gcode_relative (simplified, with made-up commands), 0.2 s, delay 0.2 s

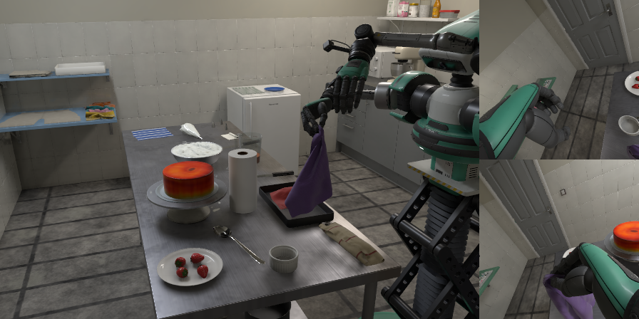R 502 -39 1244, 25 81 -54, 96 -28 1, 0, tips 15 39 125, 23 50 126, 4 48 126, -12 47 121, -28 49 109. L 499 90 1336, 13 11 -98, -71 -68 -17, 34, tips 15 -22 124, 21 -71 125, 4 -72 126, -13 -72 121, -27 -74 109. Base. Camera 1100 1073 1594, -28 -90 -34, -95 30 -1

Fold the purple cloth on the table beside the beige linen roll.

T1 G91 G1 X-2.0 Y-0.3 Z7.5 A-5.5 B0.5 C3.3 S0.0
T2 G91 G1 X-2.1 Y20.9 Z-4.9 A-1.2 B-0.9 C-5.5 S34.5
